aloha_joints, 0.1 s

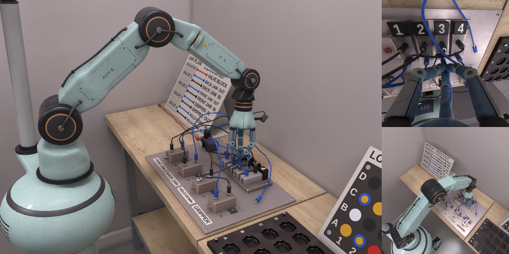R joints 18 41 84 -11 58 119, 507 -211 111, -16 -15 -98, -62 -75 22, 2, tips 0 -9 147, 8 5 147, -8 5 147. Torso joints 318. Camera -279 -1015 755, 53 73 -44, 81 -59 -2
[0.306, 0.713, 1.474, -0.200, 1.005, 2.077, 0.02, 0.000, -0.009, 0.147, 0.008, 0.005, 0.147, -0.008, 0.005, 0.147, 0.318]

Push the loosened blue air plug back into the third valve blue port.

[0.306, 0.714, 1.476, -0.201, 1.004, 2.077, 0.00, 0.000, -0.008, 0.147, 0.007, 0.004, 0.146, -0.007, 0.004, 0.147, 0.318]
